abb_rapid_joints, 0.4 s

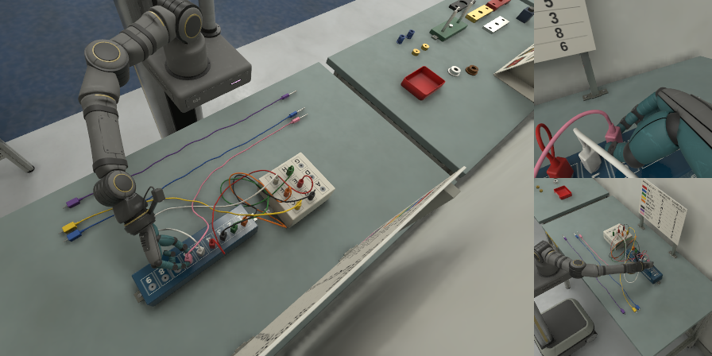R joints 76 85 72 59 -31 28 12, 612 -333 82, 52 58 -63, 73 -68 -4, 5, tips 12 27 104, 13 52 105, 5 38 53. Torso joints 581. Base. Camera 804 -329 747, -33 36 -87, 62 78 10
MoveAbsJ [75.6,84.9,71.7,58.9,-31.4,28.1,12.5], vmax, fine, tool0;
g_MoveTo 5.4;
Set_thumb [12.5,27.0,104.1];
Set_index [13.5,51.8,105.4];
Set_middle [5.4,38.1,52.8];
Set_torso [580.8];
Set_base [0.0,0.0,0.0];

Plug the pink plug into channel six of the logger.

MoveAbsJ [75.6,85.5,71.7,58.6,-31.4,28.0,12.0], vmax, fine, tool0;
g_MoveTo 0.0;
Set_thumb [14.3,35.5,101.9];
Set_index [14.3,43.2,102.9];
Set_middle [5.4,37.4,53.4];
Set_base [0.0,-0.2,0.0];
